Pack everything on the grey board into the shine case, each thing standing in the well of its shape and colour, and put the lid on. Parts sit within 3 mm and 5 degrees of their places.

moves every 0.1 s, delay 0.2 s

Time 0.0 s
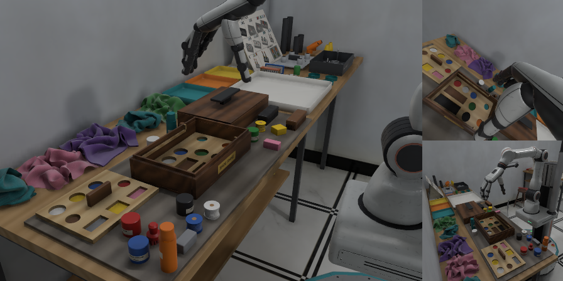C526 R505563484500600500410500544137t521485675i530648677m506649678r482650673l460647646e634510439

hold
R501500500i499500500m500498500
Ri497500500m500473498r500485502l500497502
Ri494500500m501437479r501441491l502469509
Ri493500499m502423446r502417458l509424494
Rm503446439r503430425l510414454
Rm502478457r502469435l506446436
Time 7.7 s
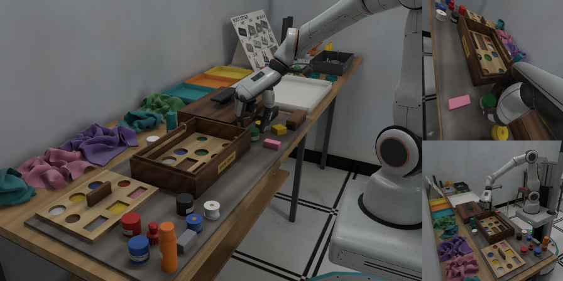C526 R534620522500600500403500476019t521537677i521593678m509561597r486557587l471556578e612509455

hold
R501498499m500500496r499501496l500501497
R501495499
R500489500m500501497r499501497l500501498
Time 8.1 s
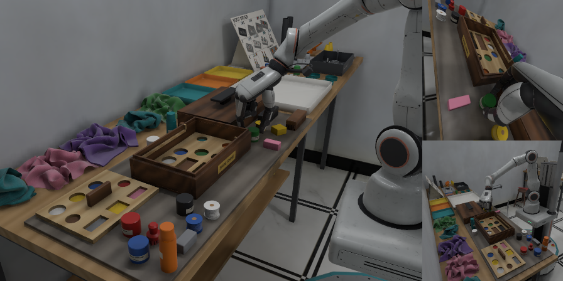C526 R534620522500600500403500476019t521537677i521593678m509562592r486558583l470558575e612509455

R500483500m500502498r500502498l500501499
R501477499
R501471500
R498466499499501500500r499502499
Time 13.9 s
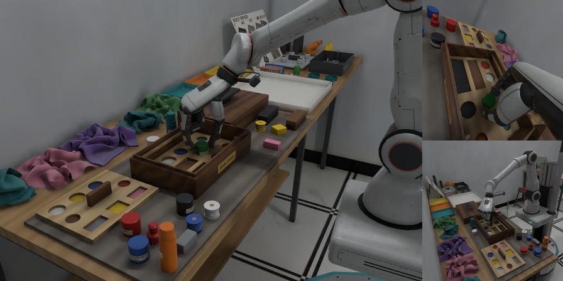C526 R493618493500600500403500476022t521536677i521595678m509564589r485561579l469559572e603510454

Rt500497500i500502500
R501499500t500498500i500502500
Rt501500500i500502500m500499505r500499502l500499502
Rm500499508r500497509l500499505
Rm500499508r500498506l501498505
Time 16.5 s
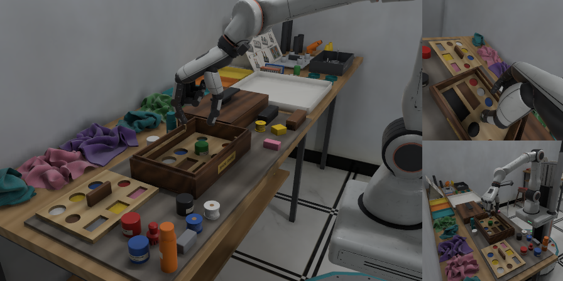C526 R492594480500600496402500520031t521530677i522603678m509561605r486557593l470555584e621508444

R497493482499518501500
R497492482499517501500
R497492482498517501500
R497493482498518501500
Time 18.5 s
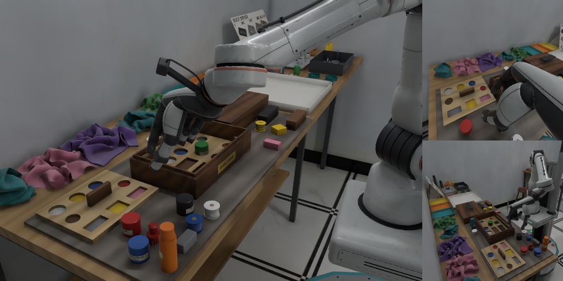C526 R471594421450586490481500598031t521530677i522603678m509561605r486557593l470555584e600510436

R491524479498505508500
R495525488499503505500
R498524495499501503500
R500522499499500501500
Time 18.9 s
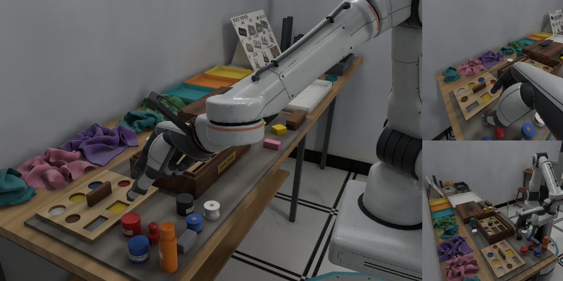C526 R464605409437577495493500600031t521530677i522603678m509561605r486557593l470555584e590514427

R501518501
R502513501
R502507501
R501502501
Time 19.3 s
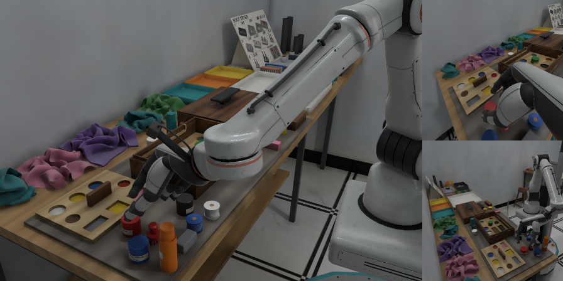C526 R464613409436577495493501600031t521530677i522603678m509561605r486557593l470555584e587516425

hold
hold
R501499500
R501501501
R501504501500499501500
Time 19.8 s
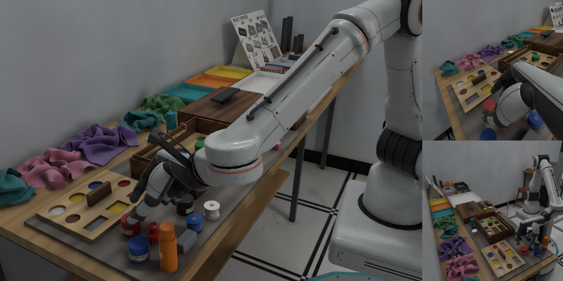C526 R464614409436577495493501600031t521530677i522603678m509561605r486557593l470555584e587516425

R501506502500498501500
R501505502500498501500
R501504502500498501500
R501505501500498501500
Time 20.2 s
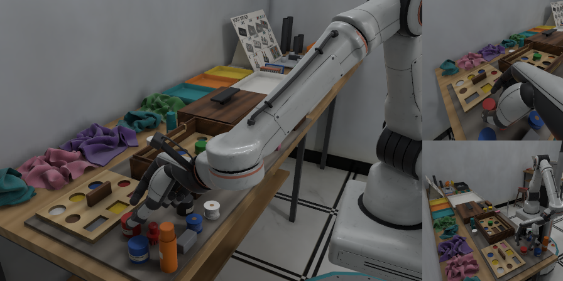C526 R464617409435576493490501600031t521530677i522603678m509561605r486557593l470555584e586516425

R501505501
R502505501500499500500
R501505501
R501505501
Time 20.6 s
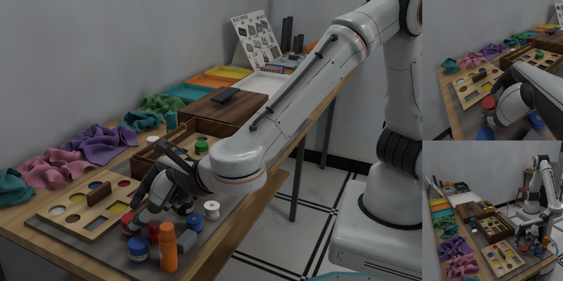C526 R464619409435576492488501599031t521530677i522603678m509561605r486557593l470555584e586516425

R501504501
hold
hold
hold
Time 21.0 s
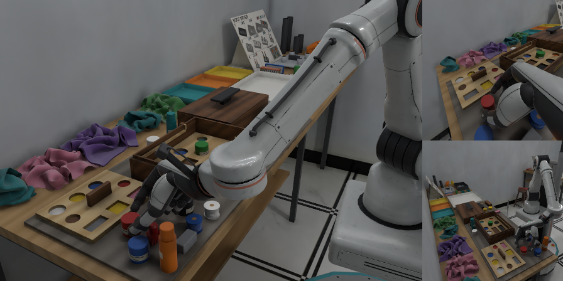C526 R464621409435576492488501599031t521530677i522603678m509561605r486557593l470555584e585516425

Rt500507500i500496500
hold
Rt500506500
Rt500505500i500496500
Rt500504500
Rt500505500i500496500
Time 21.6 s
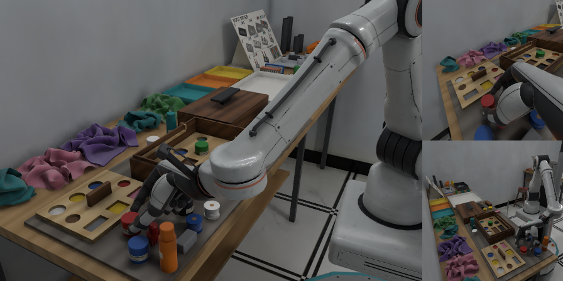C526 R464621409435576492488501599023t521537677i522599678m509561605r486557593l470555584e585516425

Rt500505500i499496500
Rt500500499i499496500
Rt500503499i500498499
Rt500507498i501494498m500501497r500501497l500501497
Rt501511498i501492498m500499495r500500496l501501496
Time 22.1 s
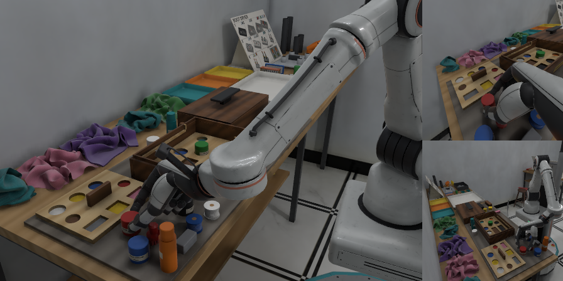C526 R464621409435576492488501599018t521540677i521596678m509561605r486557593l470555584e585516425

Rm500500495r500500496
Rm500500495r500500496l501501496
R501498500i501491498m500500495r500501496
R500494501m500500496r500501496l500501497
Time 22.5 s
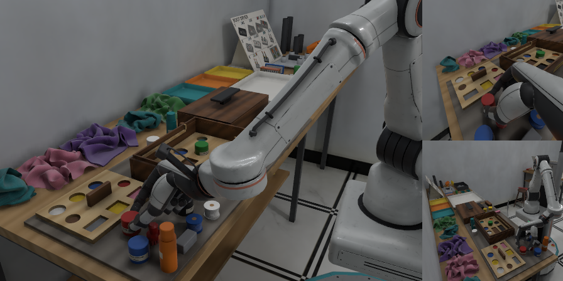C526 R464621409435576492488501599016t521542677i522596678m509562598r486557588l470557579e585516425

R500488501m500500496r500501496l500501497
R501482501m500500496r500501496l500501497
R501475500m500500496r500501496l500501497
R501468500m500501496r500501497l500501497
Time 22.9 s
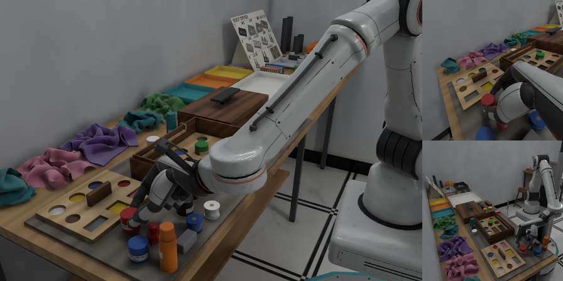C526 R464617409435576492488501599016t521542677i522596678m509562594r486558584l470558576e587515426

R501464504
R501461510500499500500t500509498m500502498r500502498
R503468521
R504481534500498501500
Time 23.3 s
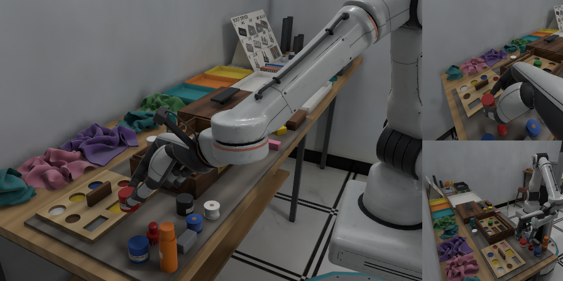C526 R464602411436576492488501599017t521542677i521596678m509563590r486559580l469559573e594513431

R504494543500498501500
R504498547500498501500
R505499546
R506499547501499500500
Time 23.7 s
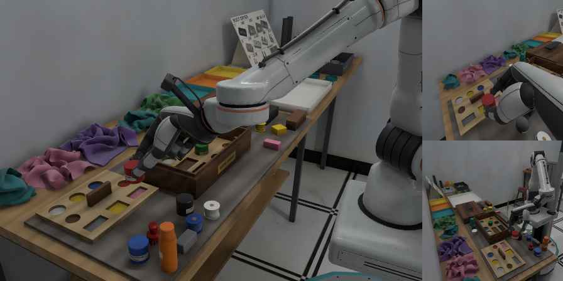C526 R465597430435576489484501599017t521542677i521596678m509564589r486560580l469559573e602510438

R506498546501498500500
R506499547
R506500546501499501500
R505500545501499501500
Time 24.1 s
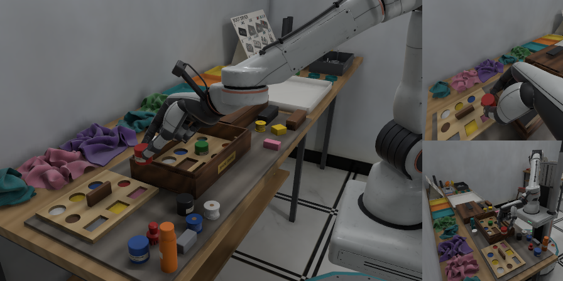C526 R467597450436576487481500598017t521542677i521596678m509564589r486560580l469559573e609508443

R505504540500499501500
R505510532
R504515523501500500500
R502518512
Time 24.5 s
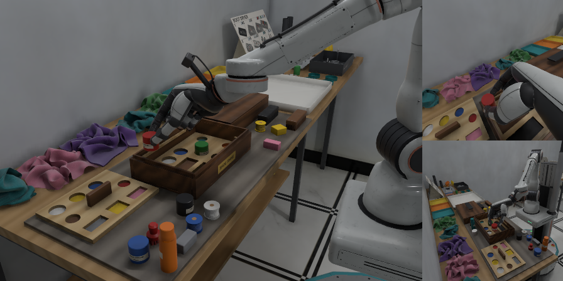C526 R469599465435575485479501598017t521542677i521596678m509564589r486560580l469559573e613508445

R501519504
R501519501
R501517500
R501516500
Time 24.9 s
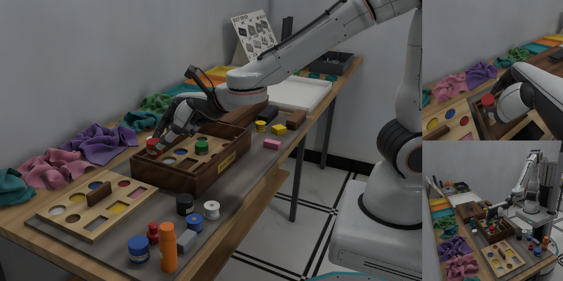C526 R469608468436575486478500598017t521542677i521596678m509564589r486560580l469559573e609508445

R501514500
R501512500
R501506500
R501502501
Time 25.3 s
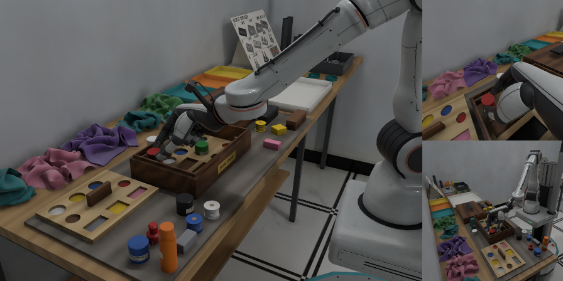C526 R469614468436575486479500598017t521542677i521596678m509564589r486560580l469559573e605509445

hold
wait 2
R501500500
R501502500
R501503500
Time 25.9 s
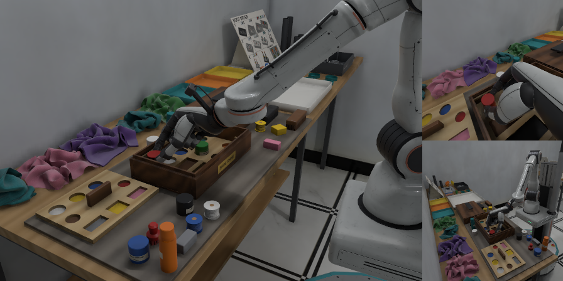C526 R469615468436575486479499598017t521542677i521596678m509564589r486560580l469559573e604509445

R501502500
R502501500
hold
R501500500
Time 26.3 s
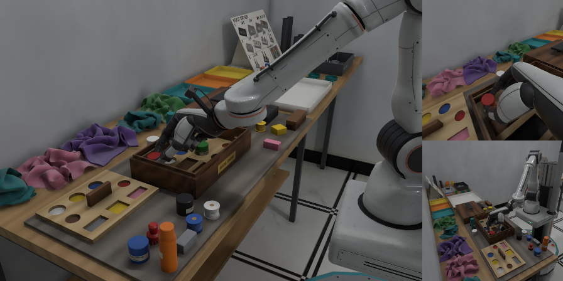C526 R469617468436575486479500598017t521542677i521596678m509564589r486560580l469559573e603509445

hold
R501501501
hold
R501501500
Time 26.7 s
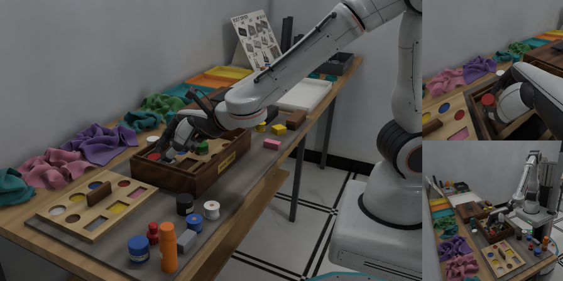C526 R469617468436575486479499598017t521542677i521596678m509564589r486560580l469559573e603509445

hold
R501501500
R501501501
R501502501
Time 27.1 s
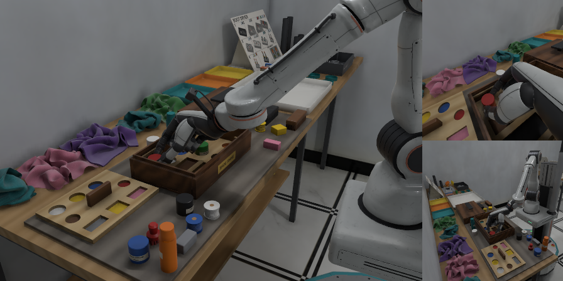C526 R469618468436575486479499598017t521542677i521596678m509564589r486560580l469559573e602509445

R501502501
R501502500
hold
R501500500
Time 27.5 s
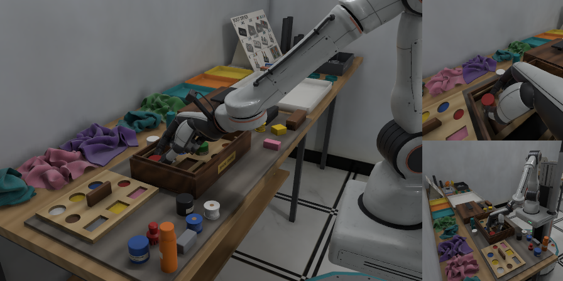C526 R469619468436575486479499598017t521542677i521596678m509564589r486560580l469559573e602509445

R501500501
hold
R501500500
R501500500
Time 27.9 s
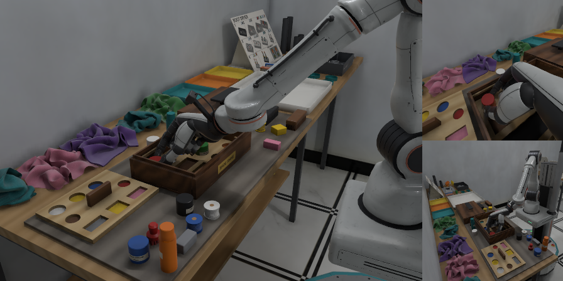C526 R469619468436575486479500598017t521542677i521596678m509564589r486560580l469559573e601510445

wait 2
Rt501504499i501495499
Rt499500500i500499500
Rt500499500i500501500
Rt500499500i500502500
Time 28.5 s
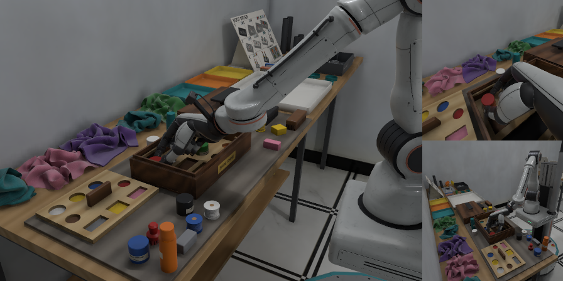C526 R469620468436575486479500598017t521541677i522596678m509564589r486560580l469559573e601510445

Rt500498500i500502500
hold
hold
Rt500497500m500499505r500498503l500499502
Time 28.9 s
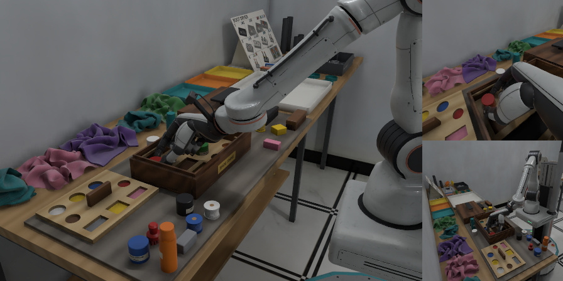C526 R469620468436575486479500598021t520539677i521599678m509564589r486560580l469559573e601510445

Rt501497500i500499500m500498510r500497509l500499505
Rt501497500m500497511r500499507l500498504
Rm500499509r500499504l501498507
Rm500500503r500500503
Rm500501503l501499505
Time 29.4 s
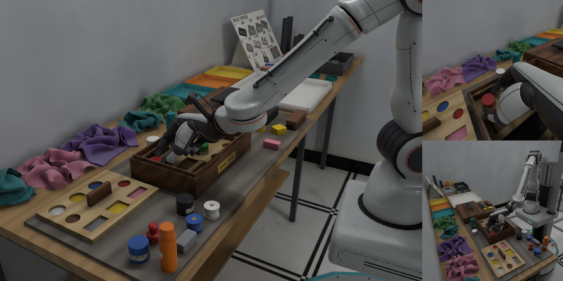C526 R469620468436575486479499598023t521536677i521598678m509561600r486558587l469557577e601510445

R501498501r500500503
R502494501r500500503
R503488501l500500501
R504482501m499500501r500500502
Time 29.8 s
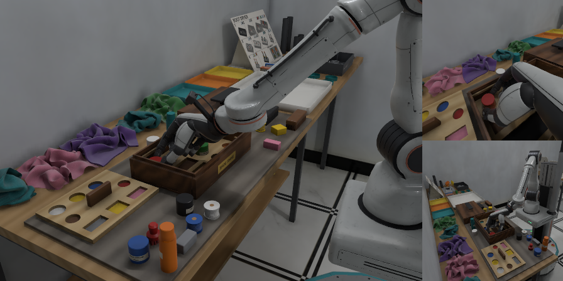C526 R470619468436575486479499598023t521535677i521598678m509561603r486557591l470556583e602509445

R505477501m499500502l500500501
R506474502
R509472504500499499500m500501501r500500501
R512470507501498496500
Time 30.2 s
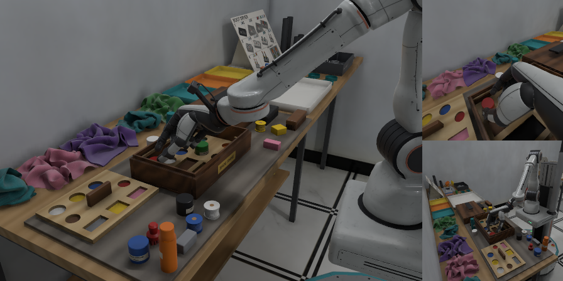C526 R471611468436575486479499598023t521535677i522598678m509561605r486557593l470556584e610508445

R516471512501498493500t500498500i500502500
R520476516502497490500
R523481518503495488500
R525480519504494486500
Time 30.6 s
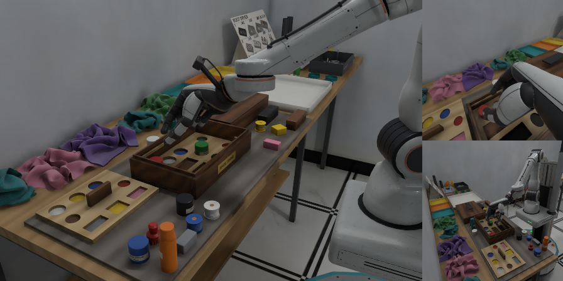C526 R477599472441580486477500597025t521534677i522599678m509562605r486557594l470556584e621508445

R526479520504494486500t500498500i499501500
R529480523504494486500t500496500i499504500
R531483526504493486500
R533487528504493487500
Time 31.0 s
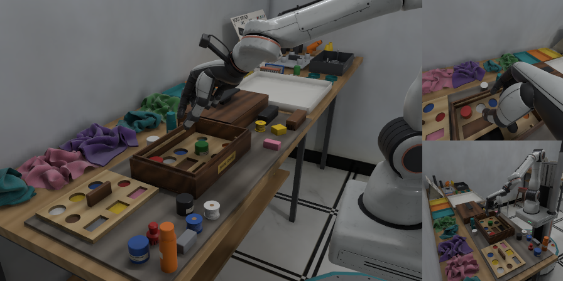C526 R489591480459590487468500595028t521533677i521600678m509562605r486557594l470556584e629509443

R534491529504493489500
R535496529504492492500
R535500530504492494500
R535503530503492495500
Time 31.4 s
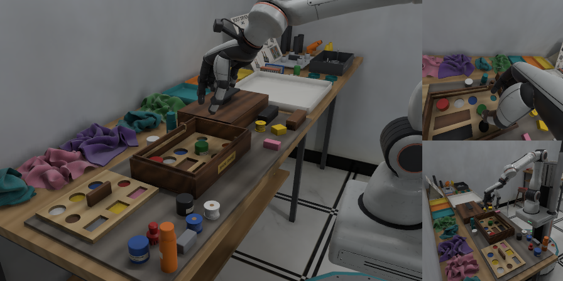C526 R506586494477597489456501590032t521530677i521604678m509562605r486557594l470556584e635510439

R535504530502492496500
R535504530502492496500
R536505530503492496500
R536505530503492497500
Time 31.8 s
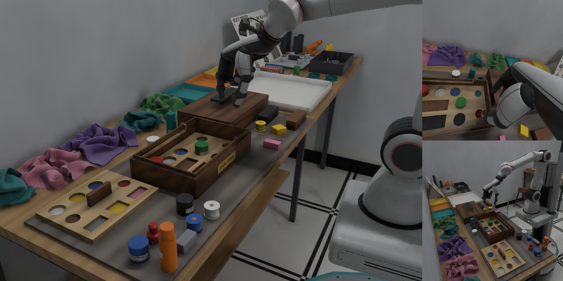C526 R520587506484598489447501585032t521530677i521604678m509562605r486557594l470556584e638511431

R535505529503492497500
R535505530503492496500
R534504529503492496500
R535504529503492497500
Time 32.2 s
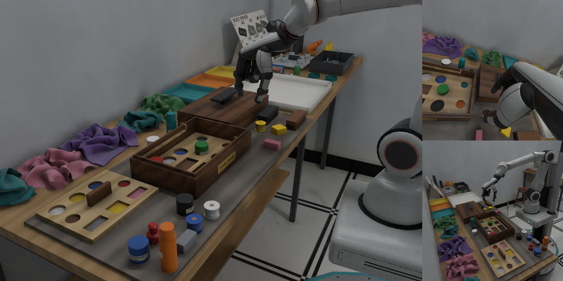C526 R537590521490599491435500576032t521530677i521604678m509562605r486557594l470556584e634512425

R535505530503492497500
R536505530503491497500
R535505529503491497500
R535505529503492497500
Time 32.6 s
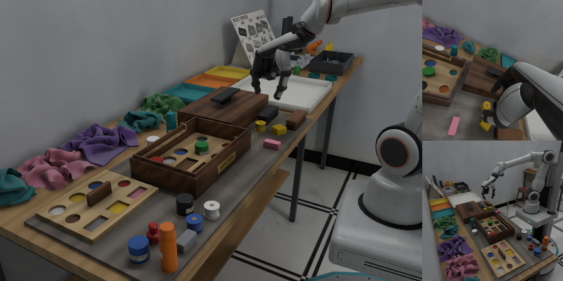C526 R552591534494600494426500567032t521530677i521604678m509562605r486557594l470556584e627510426

R535506529503492496500
R534506528503492497500
R533507527503492497500
R528515523503494497500
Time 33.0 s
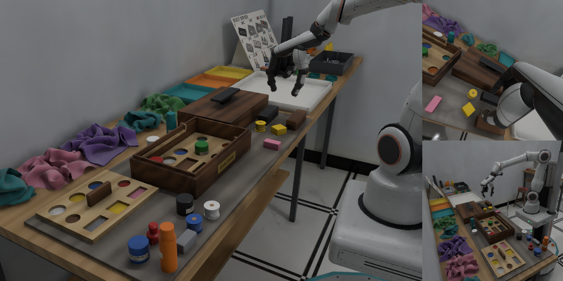C526 R565593545497600497419500559032t521530677i521604678m509562605r486557594l470556584e620509434

R520525516502495498500
R511531508
R505533503
R502531500
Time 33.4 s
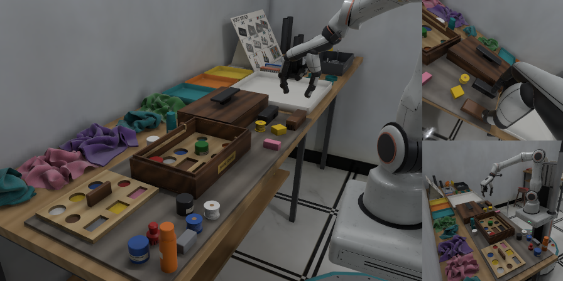C526 R576601554499600500414500551032t521530677i521604678m509562605r486557594l470556584e618508443

R501528499
R500523499
R499517500
R499513500
